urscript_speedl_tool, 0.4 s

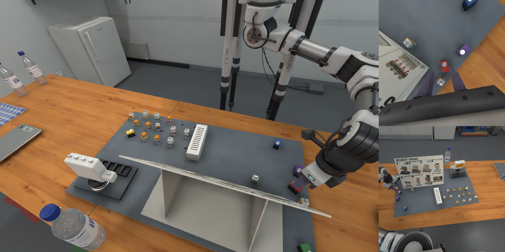R 300 505 256, -10 98 15, 86 1 51, 37. Base. Camera 591, -5 70 72, 100 8 0

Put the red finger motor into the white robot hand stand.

speedl(in_tool([0.002, 0.019, 0.019, 0.00, 0.00, 0.00]), a=5)
rq_move(168)
set_base([0.000, 0.000, 0.000])
